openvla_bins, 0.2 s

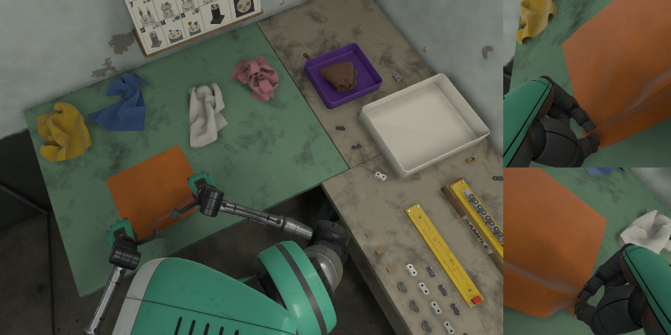R -165 87 1248, 0 39 92, -44 -82 35, 0, tips 15 40 123, 17 53 124, 7 44 63, -10 43 56, -22 42 51. L -369 215 1222, -1 38 93, 52 79 -32, 0, tips 16 -40 122, 16 -55 124, 7 -45 62, -10 -43 56, -22 -42 51. Base. Camera 2042, 0 -39 -92

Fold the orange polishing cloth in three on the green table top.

128 128 127 124 128 124 0 128 128 128 128 128 128 128 128 128 128 128 128 128 128 128 128 125 122 123 131 128 0 128 128 128 128 128 128 128 128 128 128 128 128 128 128 128 128 128 128
